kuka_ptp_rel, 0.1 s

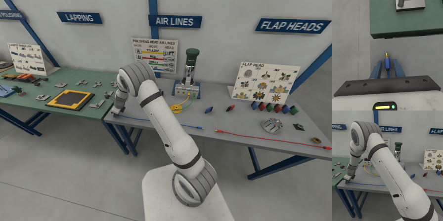R joints -27 45 93 44 26 -76, 625 360 18, 20 44 -88, 91 -42 -1, 32. Torso joints 495. Base. Head -15 48. Camera 0 130 665, 65 -17 -74, -25 -97 0

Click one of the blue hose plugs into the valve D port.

PTP_REL {A1 -0.05, A2 0.05, A3 -0.09, A4 -0.10, A5 0.02, A6 0.13}
GRIP(0.4)
